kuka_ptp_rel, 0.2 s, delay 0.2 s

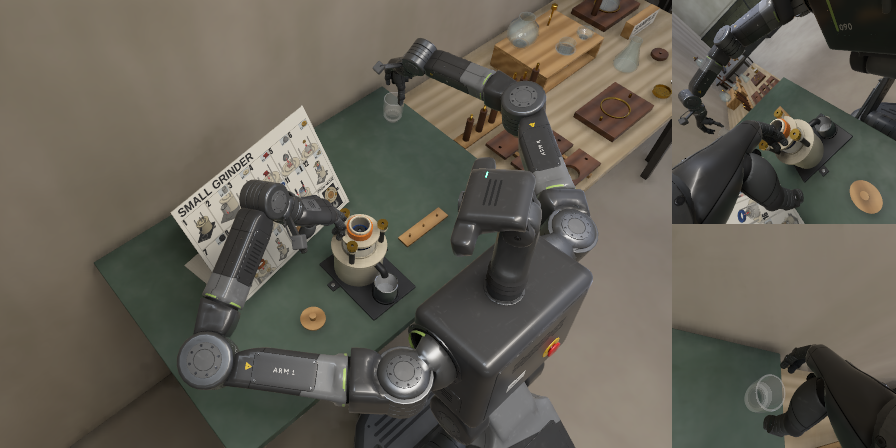R joints 105 38 -111 48 -98 54 -138, 708 -423 913, -1 1 -100, 90 -44 -1, 72, tips 15 3 124, 24 90 125, 6 91 125, -10 40 66, -22 40 60. L joints 96 47 -71 107 119 -80 -38, 399 107 1017, 0 1 -100, 19 98 1, 66, tips 15 -6 125, 24 -87 125, 6 -87 126, -10 -40 66, -21 -39 60. Torso joints 230. Base. Camera -160 529 2078, 44 -37 -82, -65 -76 -1

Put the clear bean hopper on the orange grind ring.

R: PTP_REL {A1 -0.06, A2 -0.05, A3 0.02, A4 -0.10, A5 0.02, A6 -0.04, A7 -0.03}
L: PTP_REL {A1 0.21, A2 4.33, A3 -0.35, A4 2.95, A5 -2.89, A6 2.53, A7 6.41}
L: GRIP(66.2)
